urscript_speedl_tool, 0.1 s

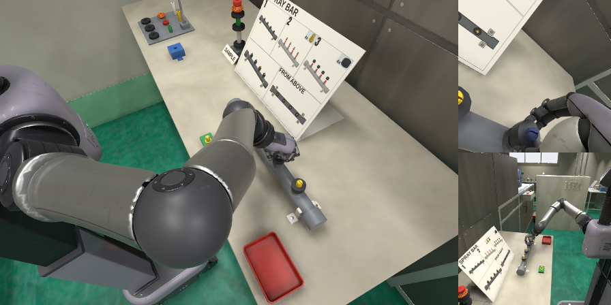R 86 540 340, -1 100 0, 100 1 2, 27, tips 13 20 104, 20 59 105, 5 59 105, -8 36 47. Base. Camera 629, -7 83 55, 100 8 0

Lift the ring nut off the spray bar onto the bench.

speedl(in_tool([0.000, 0.001, -0.021, -0.06, -0.02, -0.78]), a=5)
rq_move(218)
set_thumb([0.000, 0.000, 0.000])
set_index([0.000, 0.000, 0.000])
set_middle([0.000, 0.000, 0.000])
set_ring([0.000, 0.000, 0.000])
set_base([0.000, 0.000, 0.00])
